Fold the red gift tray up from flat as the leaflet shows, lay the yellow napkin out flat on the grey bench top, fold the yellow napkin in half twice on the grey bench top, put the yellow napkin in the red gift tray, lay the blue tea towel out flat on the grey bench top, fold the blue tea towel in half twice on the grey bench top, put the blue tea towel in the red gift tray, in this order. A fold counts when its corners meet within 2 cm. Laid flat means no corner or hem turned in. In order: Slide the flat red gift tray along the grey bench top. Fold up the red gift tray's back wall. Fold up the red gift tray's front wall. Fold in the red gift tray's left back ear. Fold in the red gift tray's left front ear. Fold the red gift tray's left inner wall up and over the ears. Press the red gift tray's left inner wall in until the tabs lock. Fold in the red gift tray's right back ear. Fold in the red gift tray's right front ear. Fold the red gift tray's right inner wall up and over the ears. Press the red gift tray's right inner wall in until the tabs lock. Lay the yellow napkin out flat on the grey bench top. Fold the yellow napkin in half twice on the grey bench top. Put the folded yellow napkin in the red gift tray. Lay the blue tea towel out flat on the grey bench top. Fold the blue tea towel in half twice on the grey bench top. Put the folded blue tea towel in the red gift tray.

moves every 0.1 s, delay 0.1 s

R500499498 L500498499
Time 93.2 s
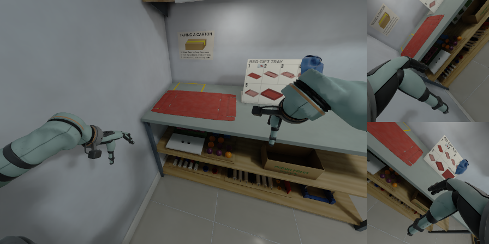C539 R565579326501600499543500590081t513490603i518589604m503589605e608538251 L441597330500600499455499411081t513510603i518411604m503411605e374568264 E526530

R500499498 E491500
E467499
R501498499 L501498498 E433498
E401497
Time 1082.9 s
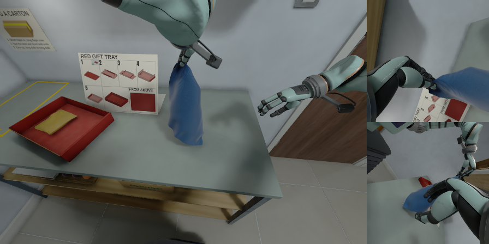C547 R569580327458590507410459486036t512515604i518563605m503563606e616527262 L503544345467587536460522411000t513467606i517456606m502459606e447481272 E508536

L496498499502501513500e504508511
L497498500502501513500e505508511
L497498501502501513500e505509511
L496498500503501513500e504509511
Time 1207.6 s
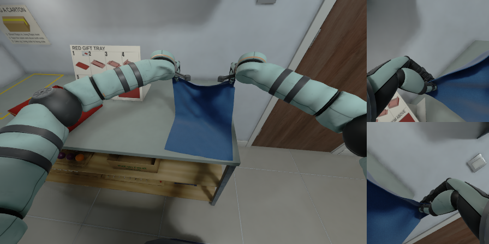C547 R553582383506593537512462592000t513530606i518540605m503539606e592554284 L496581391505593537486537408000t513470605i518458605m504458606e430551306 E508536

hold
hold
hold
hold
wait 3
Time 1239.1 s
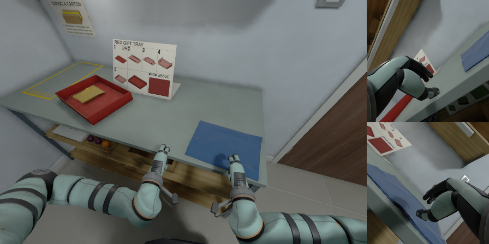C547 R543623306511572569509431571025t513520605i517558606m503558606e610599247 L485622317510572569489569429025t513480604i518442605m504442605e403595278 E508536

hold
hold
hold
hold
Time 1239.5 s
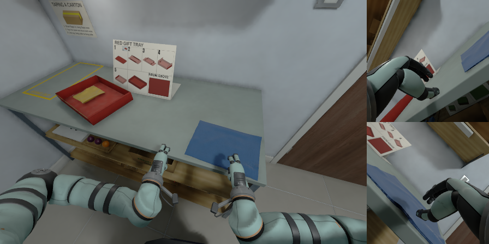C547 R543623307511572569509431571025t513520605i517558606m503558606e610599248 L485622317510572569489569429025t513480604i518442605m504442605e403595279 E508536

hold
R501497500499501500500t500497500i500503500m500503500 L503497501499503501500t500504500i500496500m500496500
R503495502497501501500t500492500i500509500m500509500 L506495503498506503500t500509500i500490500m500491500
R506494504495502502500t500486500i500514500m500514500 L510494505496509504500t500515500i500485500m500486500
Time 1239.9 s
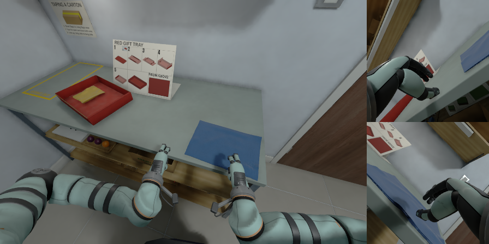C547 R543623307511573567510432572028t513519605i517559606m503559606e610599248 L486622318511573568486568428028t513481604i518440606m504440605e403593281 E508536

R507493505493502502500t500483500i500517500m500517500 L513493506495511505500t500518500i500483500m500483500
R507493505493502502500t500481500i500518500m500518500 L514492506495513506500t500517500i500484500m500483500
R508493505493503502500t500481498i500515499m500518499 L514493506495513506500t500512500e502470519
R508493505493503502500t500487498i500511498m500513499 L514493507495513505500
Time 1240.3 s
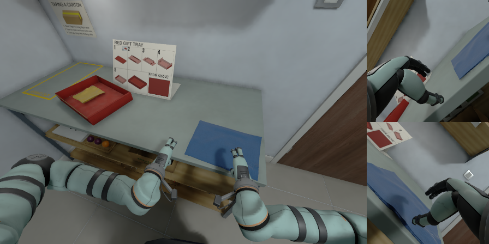C547 R546621309511580559514440578068t513500605i518580606m503580606e612596248 L492620320515578560468561428068t513501605i518420606m504420605e404582288 E508536

R508493505493503502500i500507498 L514492507494513505500
R507493505493503502500i500504499 L514492506494513506500
R507492505494502501500 L514492507495513506500
R508492506494502501500 L514493507495513505500
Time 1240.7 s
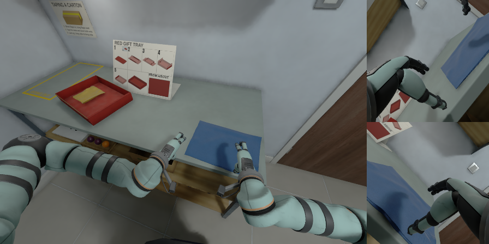C547 R549619312511586550520449584081t513490603i518589604m503589605e613595249 L498618323519584550449552432075t513505605i518417606m504417605e405570294 E508536

R508492506493503502500e503492506 L515492507494513505500e508470513
R508492505493503502500 L515492507494513506500
R508493505493503502500 L515493507495513506500
R507495505493503502500 L515493507495513506500
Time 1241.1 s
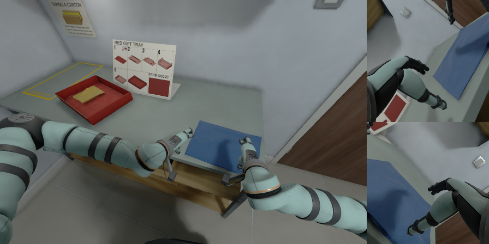C547 R553616314510591540524459588081t513490603i518589604m503589605e614592250 L505616326520590539432541440075t513505605i518417606m504417605e410558299 E508536

R507496506493502502500 L515494506494512505500
R508499506493502502500 L516497507494512505500
R508501506493503502500 L517501508495513506500
R509502506494503502500 L517503509495513506500e528475510
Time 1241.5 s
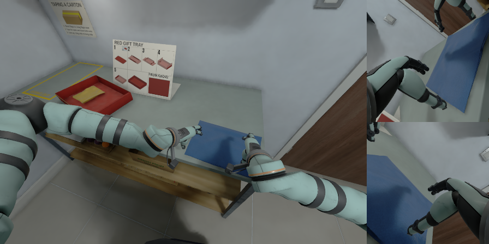C547 R556616316508595530528469591081t513490603i518589604m503589605e615590251 L511615329519594529420532449075t513505605i518417606m504417605e415550302 E508536

R510503506493503501500 L518504509495513506500
R510503506493503502500 L518504508495513506500
R509503506493502502500 L518504508494512505500
R509503507493502502500 L518503508494512505500
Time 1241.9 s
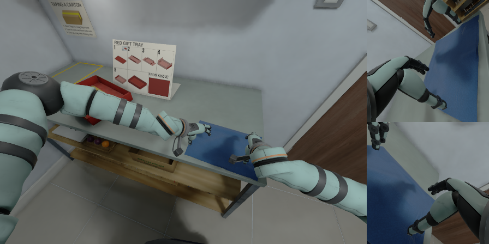C547 R561618319506598518534481592081t513490603i518589604m503589605e616587252 L519618332514598517408519467075t513505605i518417606m504417605e433537306 E508536

R509504507493503502500 L518503507495513506500
R509504506494503502500 L518503508495513506500
R508504505494502502500 L518502508495512505500
R507505505494502501500e500495505 L518503507495512505500
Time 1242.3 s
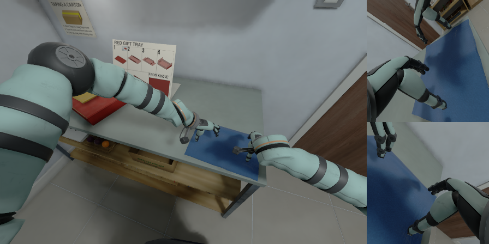C547 R565621322503600508538492592081t513490603i518589604m503589605e616585253 L527620336508599507402509484075t513505605i518417606m504417605e459527304 E508536

R506507505495502501500 L516507506496512506500e541515493
R503508503 L510510503497508504500
R500507500 L504511501e506519502
R499504499 L501506500
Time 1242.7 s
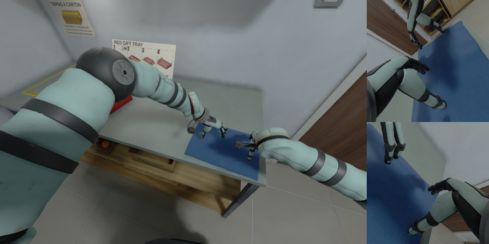C547 R567624323502600502540498592081t513490603i518589604m503589605e616585254 L532623338502600500400502498075t513505605i518417606m504417605e469531302 E508536

hold
hold
hold
R499498499
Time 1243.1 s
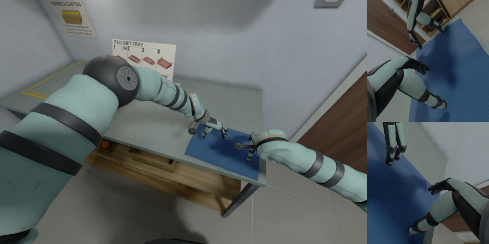C547 R567625323502600502540498592081t513490603i518589604m503589605e616585253 L533625339502600500400502498075t513505605i518417606m504417605e469533302 E508536

hold
R498498499 L498498499
R497497499 L497498498
hold
hold
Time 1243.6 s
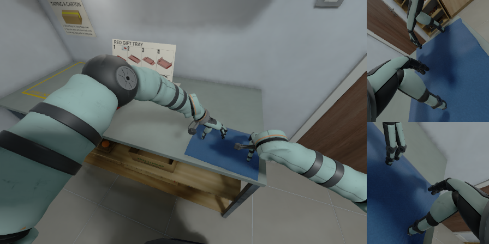C547 R566625323502600502540497592081t513490603i518589604m503589605e616585254 L533625338502600500400502498075t513505605i518417606m504417605e469533302 E508536

hold
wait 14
R499502500499500500500 L499502499500500501500
R499506500 L499506499e501510501
R499507499499500500500 L499507499500500501500
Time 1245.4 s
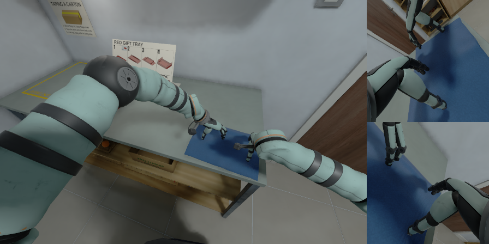C547 R566626324502600501539498592081t513490603i518589604m503589605e615586254 L533626338501600500400501498075t513505605i518417606m504417605e470533302 E508536

R500506499 L499506499
R499503499 L499503499
hold
hold
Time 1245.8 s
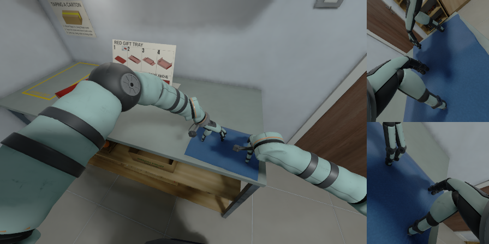C547 R566629324502600500540499592081t513490603i518589604m503589605e615587253 L533629339501600500400501498075t513505605i518417606m504417605e470537303 E508536

L498499499
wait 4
L499498499
hold
R499499499
L499499499
R499500499 L499500499
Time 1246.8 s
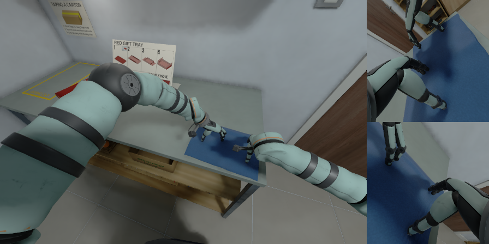C547 R566629324502600500540499592081t513490603i518589604m503589605e615587253 L533629339501600500400501498075t513505605i518417606m504417605e470537303 E508536

hold
R500500499 L499500499
hold
R499499499 L499500498
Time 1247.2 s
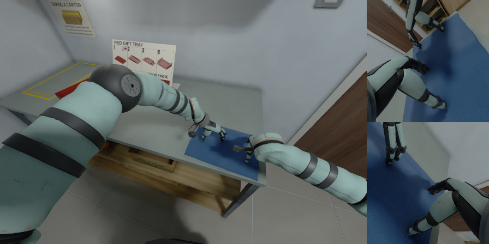C547 R567630324502600500539499592081t513490603i518589604m503589605e615587253 L533630339501600500400501498075t513505605i518417606m504417605e470537303 E508536

R499500499
L499500499
R499499499
R499499499
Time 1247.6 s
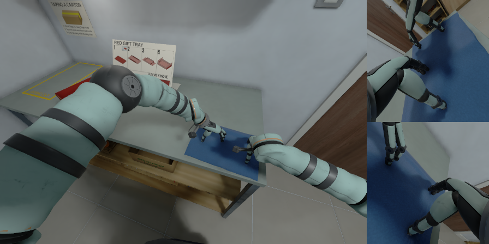C547 R567631323502600500539499592081t513490603i518589604m503589605e615588253 L533631339501600500400501498075t513505605i518417606m504417605e470538303 E508536

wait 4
Lt500499500
hold
R499498500 L498499499
R500499504500498501500 L498499498500498501500
R500500507500496501500 L497500498501496501500
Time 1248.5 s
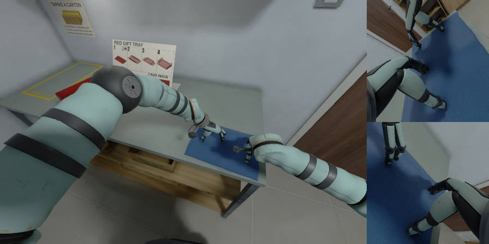C547 R567631324501600500538499592081t513490603i518589604m503589605e615587253 L533631339500600500400500497074t513504605i518417606m504417605e470537303 E508536

R500500510500494500500 L497500500501494500500
R500499513500492500500 L496499502500492500500
R500499515500491500500 L495499503500490500500
R500500516500490500500 L495500504500490500500t501501500
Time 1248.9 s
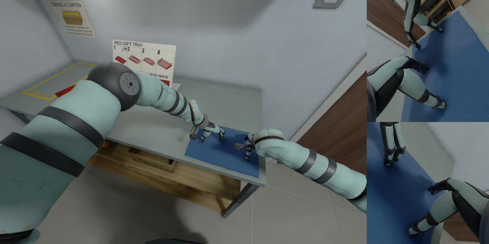C547 R567631330501600500528500596081t513490603i518589604m503589605e615586255 L531631340500600501401500485074t512504605i518417606m504416605e469536303 E508536

R500500517500489500500m501501501 L496500503500490500500m500501501
R500499517500489500500 L496500503500489500500
R499499515500490501500 L497500503500490500500
R498500513500492501500 L497500502500492500500m499502500
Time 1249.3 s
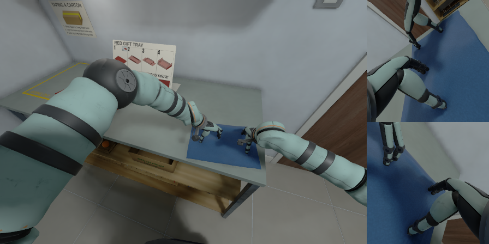C547 R568631337501600500514500599081t513490603i518589604m503590605e614584257 L531631341500600501404500472075t513504605i518417606m504416605e468535304 E508536

R498500510500494500500 L497500501500493500500
R499500507500495500500 L497500501500495500500
hold
hold
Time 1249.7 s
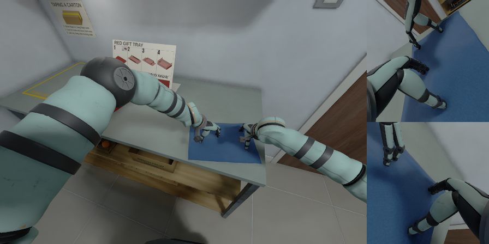C547 R567631341501600501505499600081t513490603i518589604m504590606e613583259 L530631342500600501407500463075t513504605i518417606m504417605e468534303 E508536

hold
hold
Lm499501500
hold
hold
Rm500500499
hold
Lt500501500
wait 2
Rm499500501
hold
Rt500499500
Lt499500500m500501501
Lt499500500
R499499500499500500500 L499500499500499500500t499499499
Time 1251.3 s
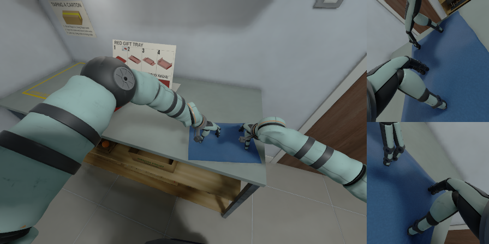C547 R567631341501600501505499600081t513489603i518589604m503590605e613583259 L530631342500600500407500463075t513505605i518417606m503417605e468534303 E508536

R499500502499498500500m500499500 L499500500500497500500
R499500505499496500500 L500500502500496500500m500501500
R499500509499494500500 L499500502500493500500
R498500513499492500500m500500501 L498500502500491500500t501501501
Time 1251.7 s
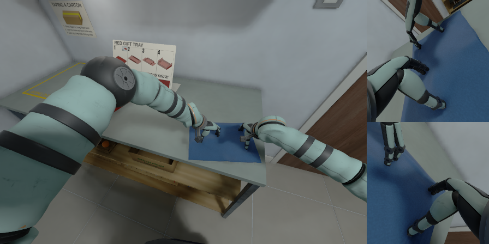C547 R567631343501600500501500600081t513489603i518589604m503589605e613583260 L531631343500600501409500459074t512504604i518417606m504418606e468534303 E508536

R497500514499490500500m500501501 L497500501499490500500
R496500515500489500500 L497500501499489501500m500499500
R496500515500489500500 L498500500500489501500
R496500514499489500500 L498500499500489500500
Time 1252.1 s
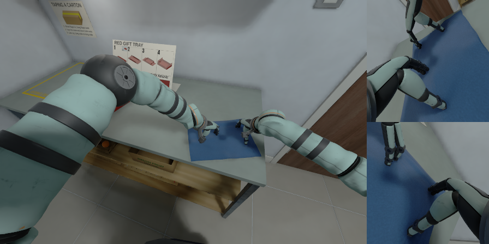C547 R567631349501600500486500599081t513489603i518589604m503589606e610581264 L530631344499600500417500445075t512505605i518417606m504417605e469532303 E508536

R495500513499489500500m501501500 L498500499500489500500t501499500
R495500512500489500500 L499500498500489500500t501498500i500501500m499501500
R495500511500488500500m501502500 L500500497500489500500t501493501i500504501m500503500
R494500510500488500500 L500500495500489500500t501488502i500508501m500505500
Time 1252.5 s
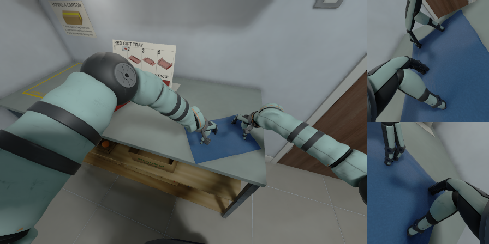C547 R565631355501600500469500595081t513489603i518589604m503589606e606580268 L530631344500600500427500432074t512504605i518418606m504417605e470532302 E508536

R493499508499489500500 L500500493500489500500t501491501i500506500
R493499505499489499500 L500500491500489500500t501496500i500502500m500502500
R493500502500489499500 L500501489500489500500t502500500
R492500500500489500500m500500499 L500500487500489500500m500501500
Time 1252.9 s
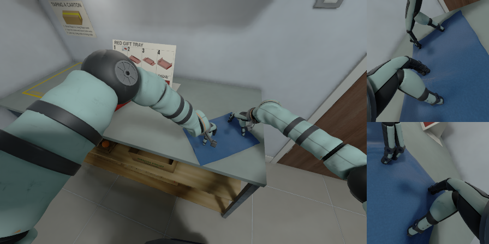C547 R563631358501600500455500589081t513489603i518589604m504591606e603579271 L530631341499600500438499422061t511496606i518424606m504421605e471530301 E508536

R492499499500489500500 L500500485500489500500t502503499
R492499497500489500500 L501500484501489500500t501503499i500500499
R492499495499489500500m500499500 L501500484500489500500i500499499
R491499494499489500500 L501500483500489500500
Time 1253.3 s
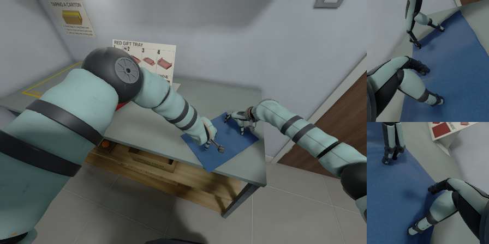C547 R560631357501600501439500579081t513489603i518589604m503591604e601580272 L531631335499600500454500411064t512498605i518422606m504421605e474529300 E508536

R491499495500489500500t500501500 L501500483500489500500i500501500m500502500
R491500495500489500500m501499501 L501500484500489500500i500501500
R491500495500489499500m501499501 L502500485500489500500
R490499495500489499500 L502500485500489500500
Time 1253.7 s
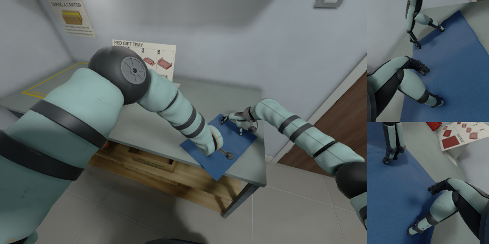C547 R556631356501600501427500568081t513490603i518589604m503591605e599581273 L531631329499600500469500405064t512499605i518423605m504422605e478528298 E508536

R489500496499489500500m501498501 L500500486500489500500t501500500
R487500497499489500500 L499500488500489500500
R485500498499489499500 L499500490500489500500
R486500498499489499500 L498500491500489500500
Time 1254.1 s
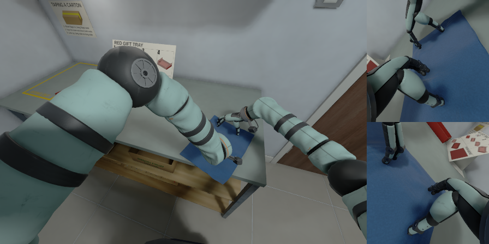C547 R552631355500600501416500555081t513490603i518589604m503590605e594581276 L532631324500600500486500401064t512499605i518423605m504422605e483528295 E508536

R485500499500489499500 L498500492500489500500
R485500500500489499500 L499500493500489500500
R487500500499491499500 L499500495500491500500
R490500500499493499500 L499500497500493500500
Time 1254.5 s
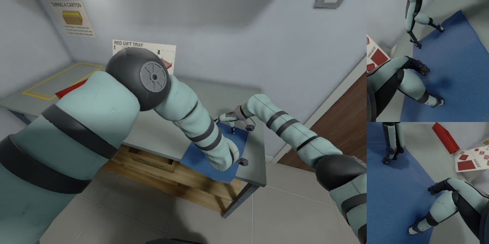C547 R547631355500600502409500542081t513490603i518589604m503589605e590581278 L531631321499600500500500400064t512499605i518423605m504422605e485528293 E508536

R493499500500495499500 L499500498500495500500
R495499500500497499500m501501500 L500500499500497500500
hold
hold
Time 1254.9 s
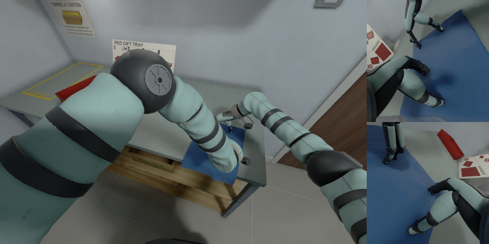C547 R544631355500600501406500534081t513490603i518589604m504588605e586580280 L531631321499600500508500400064t512499605i518423605m504422605e487528292 E508536

R499500499m500502500
hold
hold
hold
hold
hold
Rm499501500
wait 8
R499492499t500510501i500495501m500495500 L499496499t501498500i500501500m500502500
R499484499i500490501m500489500 L499491499t501494500i500504500m500503500e492499505
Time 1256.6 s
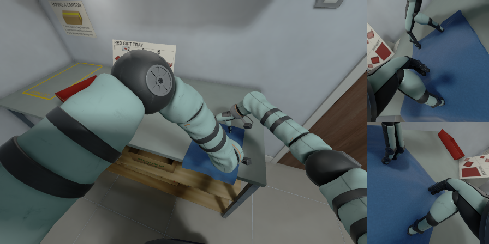C547 R544631355500600501406500534081t513490603i518589604m503590605e586579281 L531631321499600500508500400064t512499605i518423605m504422605e487527292 E508536

R501478496501503501500t500509501i500488501m500488500 L498485500t501489500i500507500m500504500e486499509
R504476492503506502500t500505501i500495500m500495500 L496482500t500501500i500499500m500499500e483495509
R506479487504509502500 L493483499502501499500t500504500i500497500e483496509
R507483485505511503500t500507500i500499500m500499500 L490484499504501500500m500498500e482497509
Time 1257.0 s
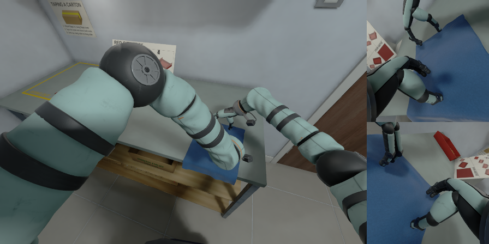C547 R545623354499600504408498538066t513500604i518578606m504579605e592578278 L531625320499600500508500400053t513492605i518427605m504426605e482525294 E508536

R508485484506512504500t500501500m500498500 L487486499505501500500i500499500e483498508
R509486484506512504500t500502500i500498500m500499500 L484488499506502500500
R508488484505512504500t500498500m500498500 L483489499506502500500
R506489485505512504500m500498500 L482488499506502500500
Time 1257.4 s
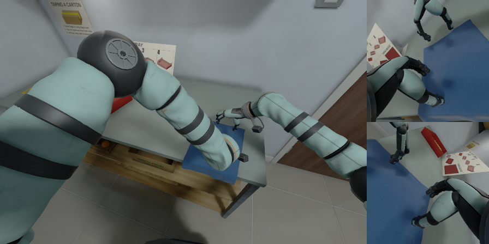C547 R549617347496599514418489556062t513504605i517577605m504578605e608579266 L524619321500600509505509401062t513498605i518424605m504424605e475521297 E508536

R501492484506511504500 L482489498506502500500
R496495482506511504500 L482490498506502500500e488497503
R494497481505512503500e505507490 L483491498507502500500e483503508
R493498481505512503500 L485493496507502500500e481510511
